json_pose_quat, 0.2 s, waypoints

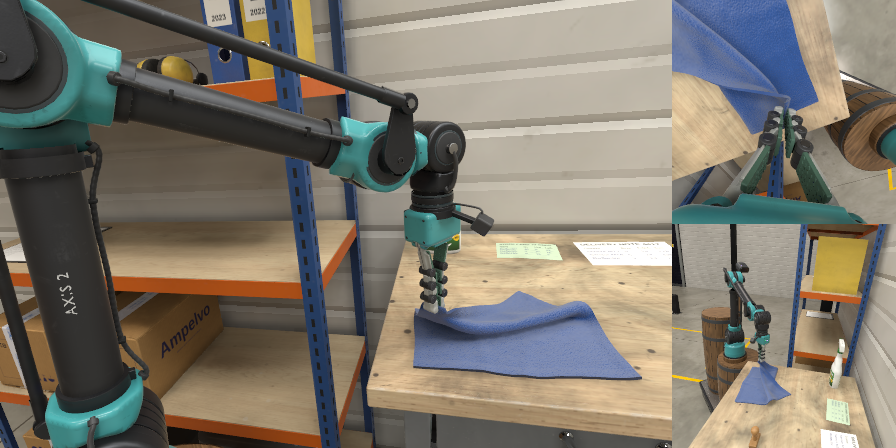R 706 -72 992, 0 0 -100, -99 -15 0, 3. Camera 281 -532 1333, 46 84 -30, 86 -50 -9
{"arm": {"position": [0.706, -0.072, 0.992], "rotation": [0.002, -0.757, 0.653, 0.001], "gripper": 0.003}}

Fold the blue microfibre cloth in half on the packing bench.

{"arm": {"position": [0.699, -0.075, 0.978], "rotation": [-0.001, -0.737, 0.676, 0.002], "gripper": 0.000}}
